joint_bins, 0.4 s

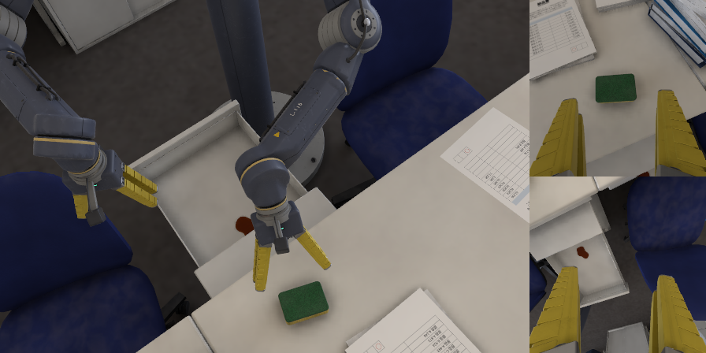R joints 69 27 -69 73 107 -116 75, 703 -203 916, 0 0 -100, 10 -99 0, 110. L joints 54 9 -62 54 39 -76 85, 828 129 784, 58 17 -80, 28 -96 0, 110. Camera 1138 160 1751, -49 -7 -87, 3 99 -10

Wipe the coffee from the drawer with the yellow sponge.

128 128 128 128 128 128 128 255 130 121 124 100 122 154 114 255
